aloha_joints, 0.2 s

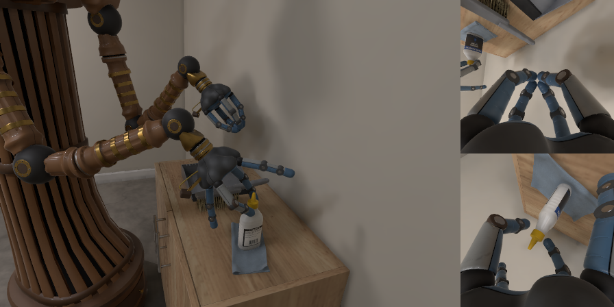R joints 10 27 -31 93 5 -70 -78, 874 -65 144, 70 15 -70, -21 98 0, 48, tips 0 -34 179, 135 0 166, 0 33 179, -136 0 166. L joints 18 9 -20 132 0 -92 -40, 697 238 249, 74 1 -67, -49 70 -53, 9, tips 0 14 179, 14 0 179, 0 -14 179, -14 0 179. Torso joints 408. Camera 1070 -666 552, -37 84 -39, 91 42 5
[0.307, 0.157, -0.348, 2.299, -0.004, -1.608, -0.705, 0.04, 0.000, 0.014, 0.179, 0.014, 0.000, 0.179, 0.000, -0.014, 0.179, -0.014, 0.000, 0.179, 0.172, 0.465, -0.535, 1.621, 0.090, -1.226, -1.367, 0.25, 0.000, -0.034, 0.179, 0.135, 0.000, 0.166, 0.000, 0.033, 0.179, -0.136, 0.000, 0.166, 0.408]

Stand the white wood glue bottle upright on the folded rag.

[0.307, 0.157, -0.348, 2.299, -0.004, -1.608, -0.705, 0.04, 0.000, 0.015, 0.179, 0.014, 0.001, 0.179, 0.000, -0.014, 0.179, -0.014, 0.000, 0.179, 0.172, 0.465, -0.535, 1.621, 0.090, -1.226, -1.367, 0.26, 0.000, -0.035, 0.179, 0.145, 0.000, 0.158, 0.000, 0.035, 0.179, -0.145, 0.000, 0.159, 0.408]
